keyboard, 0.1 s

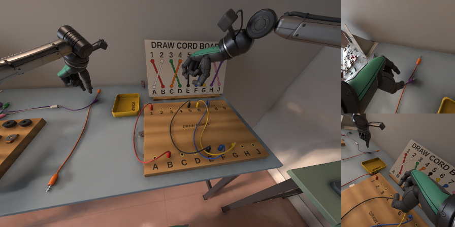R 79 194 371, -27 95 -12, -56 -6 82, 13, tips 17 27 107, 17 68 108, 7 43 75, -10 40 66, -21 39 60. L -355 287 436, 1 100 1, 92 0 -40, 12, tips 15 -28 124, 15 -66 126, 6 -43 74, -10 -40 66, -22 -39 60. Base. Camera 1164, 4 69 73, 100 -6 0

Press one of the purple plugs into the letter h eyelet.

L> f1
